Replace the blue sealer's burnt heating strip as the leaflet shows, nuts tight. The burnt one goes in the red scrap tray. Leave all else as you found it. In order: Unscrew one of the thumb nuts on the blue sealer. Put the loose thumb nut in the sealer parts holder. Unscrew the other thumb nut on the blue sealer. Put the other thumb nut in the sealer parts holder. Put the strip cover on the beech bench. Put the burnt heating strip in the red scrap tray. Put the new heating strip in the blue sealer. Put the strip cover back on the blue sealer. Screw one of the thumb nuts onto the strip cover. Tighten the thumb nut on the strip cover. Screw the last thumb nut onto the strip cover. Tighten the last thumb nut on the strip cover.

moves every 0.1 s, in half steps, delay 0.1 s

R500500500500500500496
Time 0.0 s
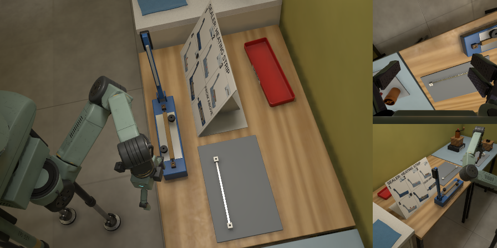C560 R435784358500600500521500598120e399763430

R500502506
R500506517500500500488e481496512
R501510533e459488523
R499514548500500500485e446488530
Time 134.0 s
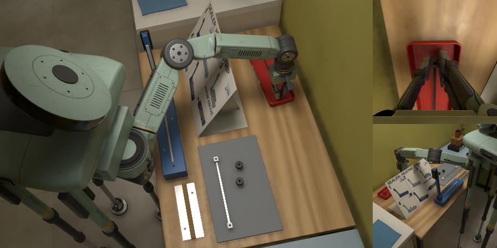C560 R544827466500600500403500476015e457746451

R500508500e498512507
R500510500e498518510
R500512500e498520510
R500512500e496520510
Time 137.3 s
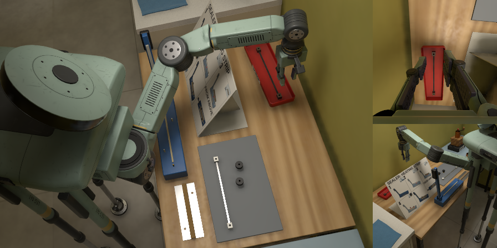C560 R546786451501600500403501476033e457743450

R514480411500502500500
R514484411
R513488410499502501500
R514492405499502501500
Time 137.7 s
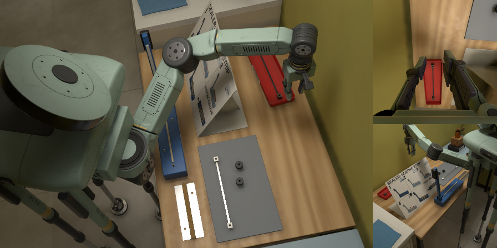C560 R549781432501600501403501477033e461742447

R514498408
R515498407500502500500
R514498408
R513500410499502499500
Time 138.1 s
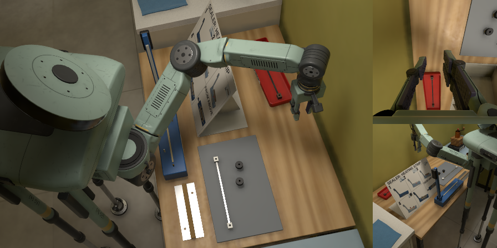C560 R552780412500600501402500478033e468740441

R513502407499502499500
R513504407500504500500
R513508407e543510464
R514510411499502501500e546524467
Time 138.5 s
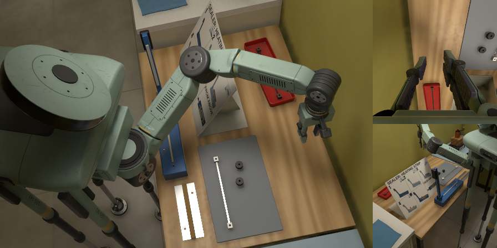C560 R555781393500600501402500480033e475739434

R514512411497504500500e544520462
R514512408
R514516408500504500500
R513518410
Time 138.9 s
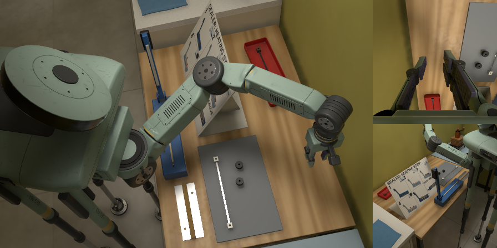C560 R558783373500600500402500482033e485742426

R510518418500502500500
R508516431499502499500
R506514446499504499500
R506512463
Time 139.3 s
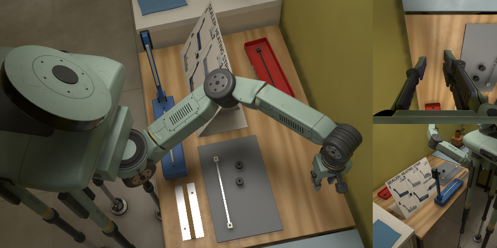C560 R560787357500600500401500484033e492743415

R503508475
R503504486
hold
R500500500
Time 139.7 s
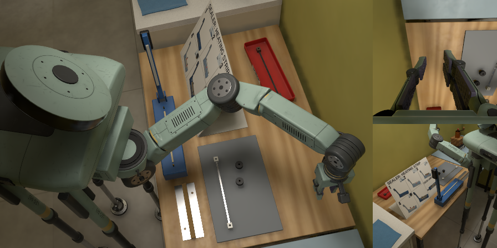C560 R561789352500600500401500485033e494744411

hold
hold
hold
B499500500
B494497500
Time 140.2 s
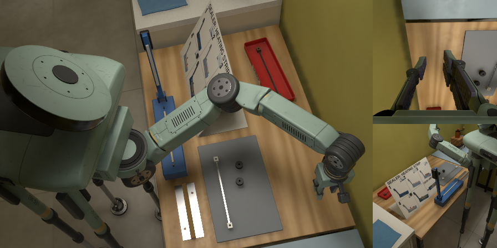C560 R561789352500600500401500485033e494744411

B484493500
B472489500
R496496499 B461485500
B452480500
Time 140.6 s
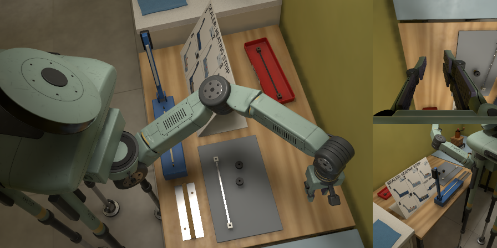C560 R552789351500600500401500485033e488744410

B445477500
B441476501
B439476501
B439475500
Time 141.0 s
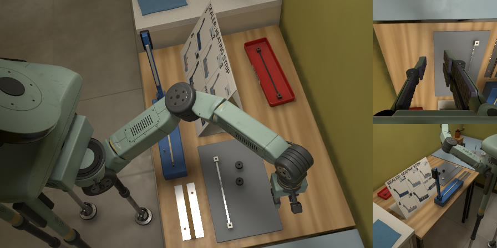C560 R527789347500600500401500485033e464744406

B442476500
B446478500
B455482500
B463485500
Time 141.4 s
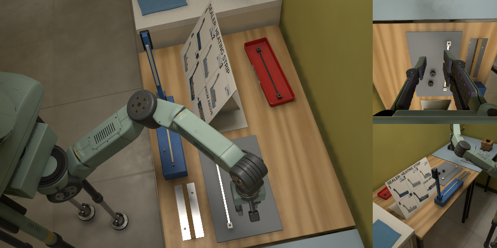C560 R501788342500600500401500485033e438744402

B473489500
B486494500
hold
hold
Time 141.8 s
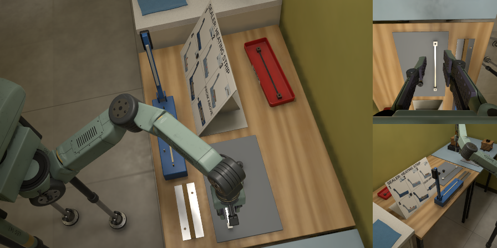C560 R491788340500600500401500485033e425744399

hold
hold
hold
hold
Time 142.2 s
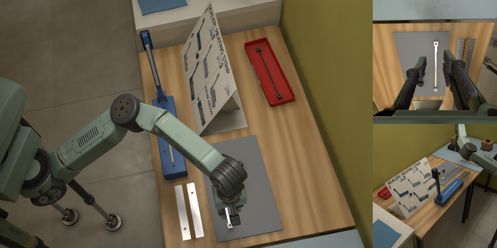C560 R491789340500600500401500485033e425744399

R500508500
R497518500
R497534500
R499546501
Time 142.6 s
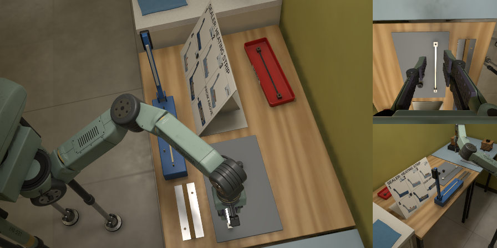C560 R491791340500600500401500485033e425745400

R497558500
R494566500
R494568500
R496572501
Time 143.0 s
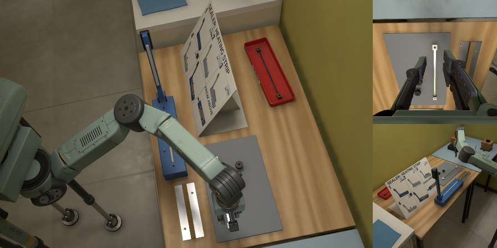C560 R490804340500600500401500485033e426750403

R499572501
R499572501
R499566501
R499562501
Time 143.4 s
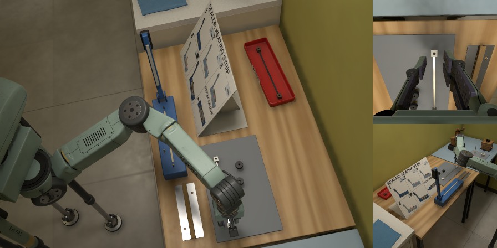C560 R490819341500600500401500485033e427757405

R501552501
R501540501
R500526500
R500516500
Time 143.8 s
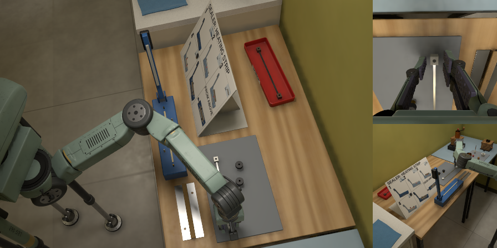C560 R490830341500600500401500485033e428762406

hold
R501502501
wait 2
R500500500500500500492
hold
